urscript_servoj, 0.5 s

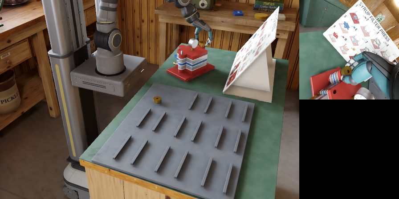R joints -78 1 -51 114 -24 33 40, 459 175 124, 0 0 -100, 100 8 0, 24, tips 12 21 104, 18 57 105, 3 57 106. Torso joints 489. Base. Camera 728 -1111 657, -32 77 -55, 92 38 -1
servoj([-1.3624, 0.0130, -0.8893, 1.9963, -0.4207, 0.5719, 0.6928])
rq_move(180)
set_thumb([0.012, 0.021, 0.104])
set_index([0.018, 0.057, 0.105])
set_middle([0.003, 0.057, 0.106])
set_torso([0.489])
set_base([0.000, 0.000, 0.0000])

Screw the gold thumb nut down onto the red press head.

servoj([-1.5207, 0.2731, -1.0186, 1.8159, -0.4311, 0.9095, 1.3133])
rq_move(228)
set_thumb([0.015, 0.040, 0.099])
set_index([0.017, 0.045, 0.102])
set_middle([0.003, 0.049, 0.103])
set_base([0.000, 0.000, 0.0002])
